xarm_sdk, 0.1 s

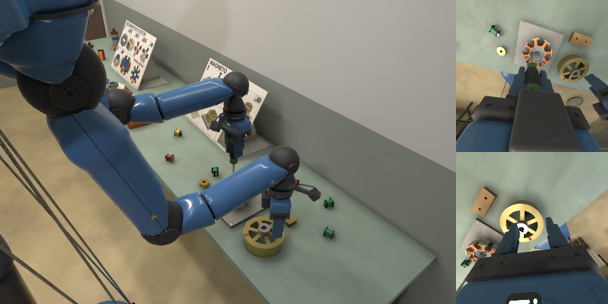R 475 -362 113, 0 0 -100, -77 -63 1, 55. L 563 -134 210, 0 0 -100, -15 -99 0, 30. Base. Camera -109 -683 836, 62 53 -59, 65 -76 1
right.set_servo_cartesian([474.6, -362.5, 112.7, 179.6, -0.1, -50.7])
right.set_gripper_position(495)
left.set_servo_cartesian([563.2, -134.0, 210.5, 179.9, 0.0, -8.4])
left.set_gripper_position(270)
base.move(0.0, 0.0, 0.0)

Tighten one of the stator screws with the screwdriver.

left.set_servo_cartesian([563.4, -132.7, 211.1, 180.0, 0.0, 16.6])
left.set_gripper_position(3)
base.move(0.1, 0.1, 0.0)
